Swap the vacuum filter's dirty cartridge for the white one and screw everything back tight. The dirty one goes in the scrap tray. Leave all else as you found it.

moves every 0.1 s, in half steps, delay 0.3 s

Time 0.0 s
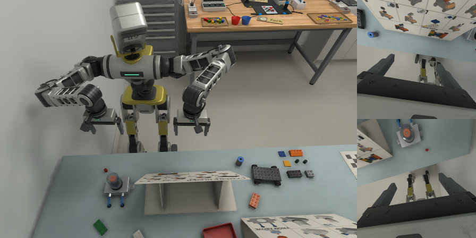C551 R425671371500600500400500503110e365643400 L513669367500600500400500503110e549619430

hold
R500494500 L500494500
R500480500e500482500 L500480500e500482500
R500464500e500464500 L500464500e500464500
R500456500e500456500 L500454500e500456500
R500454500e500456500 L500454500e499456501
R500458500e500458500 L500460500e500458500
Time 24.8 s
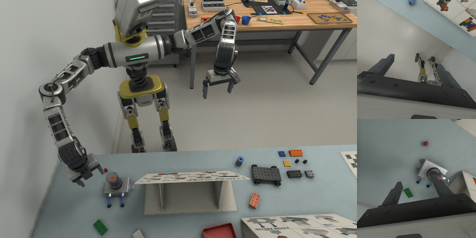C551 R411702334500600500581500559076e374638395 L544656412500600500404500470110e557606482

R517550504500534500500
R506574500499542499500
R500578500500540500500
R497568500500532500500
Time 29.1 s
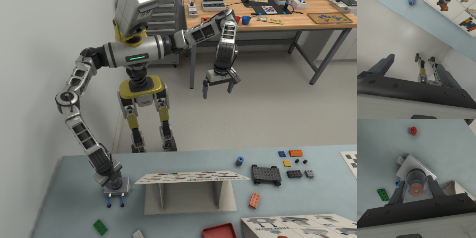C551 R426721337500600500555500584056e385648393 L544656412500600500404500470110e558606482

R501500501500402500500e500496500
R503498503500402500500
R503498503500402500500
R503498503499402501500
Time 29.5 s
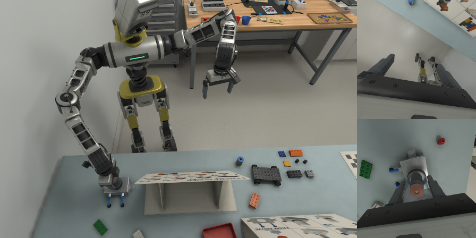C551 R426721337500600500489500599055e384649394 L544656412500600500404500470110e557606482

R501498504499408501500
R500494503500440500500
R500488503
hold
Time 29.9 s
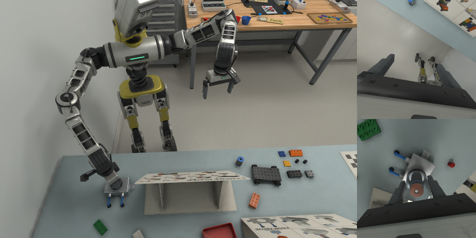C551 R426721337500600499428500569055e385649393 L544656411500600500404500470110e558606482

hold
hold
hold
R501476499
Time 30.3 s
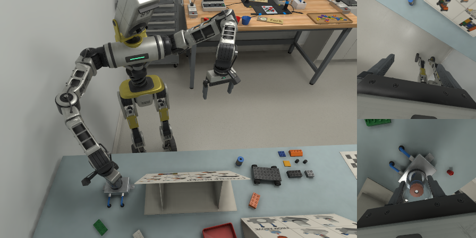C551 R426720337500600500417500556056e384649393 L544656411500600500404500470110e558606482

R501448499500504500500
R500420500500520500500
R499410501500536500500
R492426500500540500500
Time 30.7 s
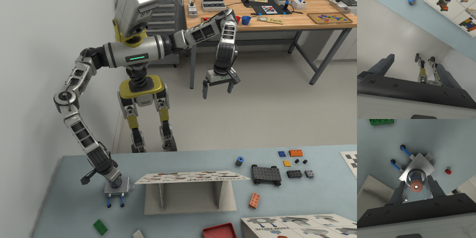C551 R426715337500600500417500555056e384647394 L544656411500600500404500470110e557606482

R482454498501538501500
R455486493501546501500
R428512487500558500500
R416538482500570500500
